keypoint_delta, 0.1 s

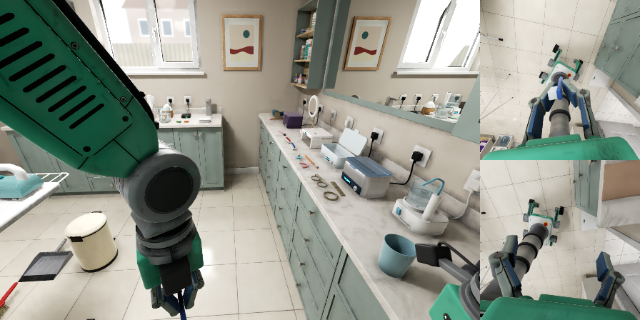R 226 322 93, 0 100 0, 96 0 -28, 116. L -90 325 189, 0 100 0, 90 0 44, 9. Base. Camera 546, 0 42 91, 100 0 0

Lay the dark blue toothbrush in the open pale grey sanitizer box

R500500499501500500501500500 L500500499493499496508499504 B503503498
